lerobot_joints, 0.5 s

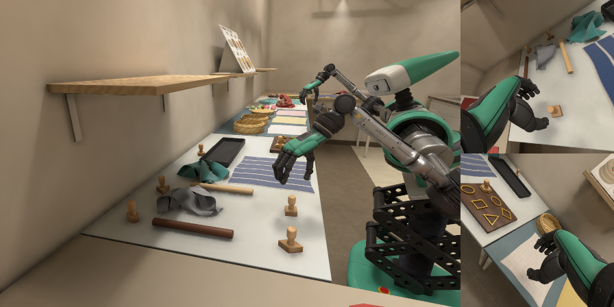R joints 111 69 -51 87 97 -92 -12, 578 -368 194, 1 0 -100, 84 54 1, 47, tips 15 16 125, 21 78 125, 4 78 125, -12 78 122, -28 80 109. L joints -32 70 88 112 70 -93 28, 423 568 117, 0 0 -100, -84 -54 0, 57, tips 15 -10 124, 21 -83 125, 4 -83 125, -13 -84 122, -28 -85 110. Torso joints 79. Base. Camera 279 1215 406, 44 -83 -33, -88 -47 0
{"right_j1.pos": 111.0, "right_j2.pos": 68.8, "right_j3.pos": -50.9, "right_j4.pos": 86.8, "right_j5.pos": 96.7, "right_j6.pos": -92.0, "right_j7.pos": -12.4, "right_grip.pos": 49, "right_thumb_x.pos": 14.5, "right_thumb_y.pos": 15.9, "right_thumb_z.pos": 124.5, "right_index_x.pos": 21.5, "right_index_y.pos": 77.8, "right_index_z.pos": 125.3, "right_middle_x.pos": 4.0, "right_middle_y.pos": 77.7, "right_middle_z.pos": 125.1, "right_ring_x.pos": -12.5, "right_ring_y.pos": 77.9, "right_ring_z.pos": 121.8, "right_little_x.pos": -27.8, "right_little_y.pos": 80.4, "right_little_z.pos": 109.0, "left_j1.pos": -31.8, "left_j2.pos": 69.9, "left_j3.pos": 88.1, "left_j4.pos": 112.1, "left_j5.pos": 70.2, "left_j6.pos": -92.8, "left_j7.pos": 28.5, "left_grip.pos": 60, "left_thumb_x.pos": 15.0, "left_thumb_y.pos": -10.4, "left_thumb_z.pos": 124.3, "left_index_x.pos": 21.3, "left_index_y.pos": -82.5, "left_index_z.pos": 125.3, "left_middle_x.pos": 4.1, "left_middle_y.pos": -83.1, "left_middle_z.pos": 125.1, "left_ring_x.pos": -12.5, "left_ring_y.pos": -83.5, "left_ring_z.pos": 121.8, "left_little_x.pos": -27.9, "left_little_y.pos": -85.3, "left_little_z.pos": 109.6, "t1.pos": 79.2, "forward.pos": 0.0, "left.pos": 0.0, "turn_left.pos": 0.0}

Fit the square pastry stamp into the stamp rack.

{"right_j1.pos": 111.0, "right_j2.pos": 68.7, "right_j3.pos": -51.0, "right_j4.pos": 86.8, "right_j5.pos": 96.7, "right_j6.pos": -92.0, "right_j7.pos": -12.4, "right_grip.pos": 49, "right_thumb_x.pos": 14.6, "right_thumb_y.pos": 16.0, "right_thumb_z.pos": 124.6, "right_index_x.pos": 21.5, "right_index_y.pos": 77.8, "right_index_z.pos": 125.3, "right_middle_x.pos": 4.0, "right_middle_y.pos": 77.6, "right_middle_z.pos": 124.9, "right_ring_x.pos": -12.4, "right_ring_y.pos": 78.5, "right_ring_z.pos": 121.7, "right_little_x.pos": -27.3, "right_little_y.pos": 79.5, "right_little_z.pos": 109.5, "left_j1.pos": -32.1, "left_j2.pos": 68.4, "left_j3.pos": 86.6, "left_j4.pos": 113.4, "left_j5.pos": 69.5, "left_j6.pos": -91.2, "left_j7.pos": 28.8, "left_grip.pos": 54, "left_thumb_x.pos": 15.0, "left_thumb_y.pos": -15.3, "left_thumb_z.pos": 124.3, "left_index_x.pos": 21.3, "left_index_y.pos": -79.1, "left_index_z.pos": 125.3, "left_middle_x.pos": 4.1, "left_middle_y.pos": -79.8, "left_middle_z.pos": 125.1, "left_ring_x.pos": -12.5, "left_ring_y.pos": -78.5, "left_ring_z.pos": 121.8, "left_little_x.pos": -27.9, "left_little_y.pos": -81.3, "left_little_z.pos": 109.6, "t1.pos": 79.2, "forward.pos": 0.0, "left.pos": 0.0, "turn_left.pos": 0.0}
